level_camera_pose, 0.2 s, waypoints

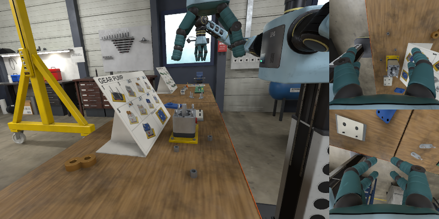R 236 -25 1093, 0 100 -1, -8 1 100, 28, tips 19 -22 131, 19 22 131, -19 22 131, -19 -22 131. L 93 -20 371, 0 100 -1, -98 0 22, 112, tips 19 66 131, 19 -66 131, -19 -66 131, -19 66 131. Base. Camera 294, -1 27 96, 100 5 0
R559494523500600499492501600028t500500500i500500500m500500500r500500500 L523495343500600499402500522112t500500500i500500500m500500500r500500500 B500500500

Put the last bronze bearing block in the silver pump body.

R559495524500600500492500600028 L523495343500600499402500522111i500500501m500499500
